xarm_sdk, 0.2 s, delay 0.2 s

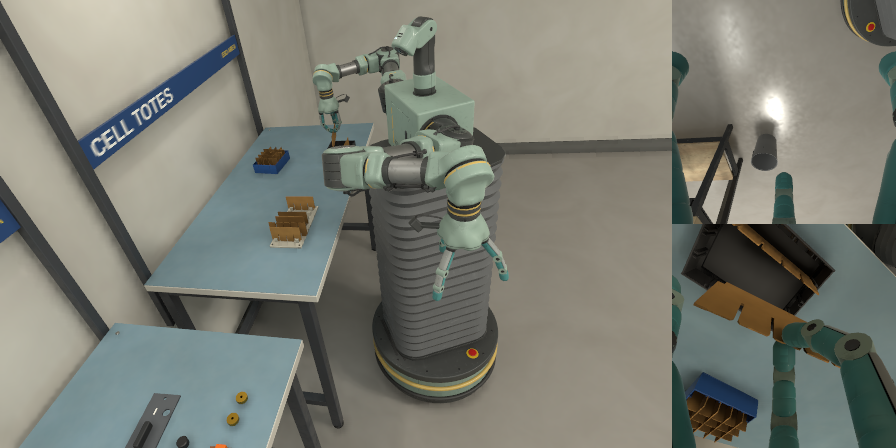R 215 -569 154, -2 2 -100, 35 94 2, 51, tips 0 -87 145, 9 2 144, -4 2 144. L 195 576 303, 0 0 -100, 0 -100 0, 142, tips 0 82 147, 71 -41 147, -71 -41 147. Base. Camera 515 1156 934, -11 -80 -59, -96 24 -14
right.set_servo_cartesian([214.5, -569.2, 154.4, 179.1, -1.3, 159.7])
right.set_gripper_position(307)
right.move_thumb(0.0, -87.0, 145.3)
right.move_index(8.7, 2.2, 144.5)
right.move_middle(-4.2, 2.5, 143.8)
left.set_servo_cartesian([194.8, 575.9, 302.6, -179.9, 0.1, 0.0])
left.set_gripper_position(850)
left.move_thumb(0.0, 82.0, 146.6)
left.move_index(71.1, -41.1, 146.5)
left.move_middle(-71.1, -41.0, 146.5)
base.move(0.0, 0.0, 0.0)

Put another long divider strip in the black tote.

right.set_servo_cartesian([189.7, -605.9, 134.6, 179.5, -1.4, 151.7])
right.set_gripper_position(283)
right.move_thumb(0.0, -87.1, 145.2)
right.move_index(-0.9, 0.3, 139.7)
right.move_middle(6.9, 2.0, 137.9)
left.set_servo_cartesian([195.0, 575.9, 302.5, -179.9, 0.1, 0.0])
base.move(0.1, -0.2, 0.0)
